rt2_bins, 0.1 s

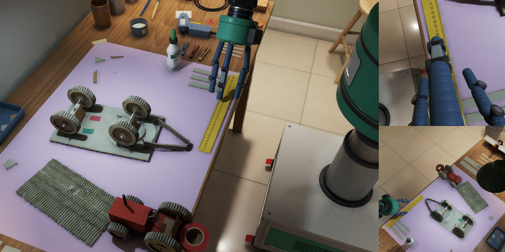R 475 186 823, 0 55 -84, 87 42 27, 68. Camera 326 885 1512, 21 -61 -76, -94 -34 1

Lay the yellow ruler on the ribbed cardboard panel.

0 128 130 123 129 128 128 134
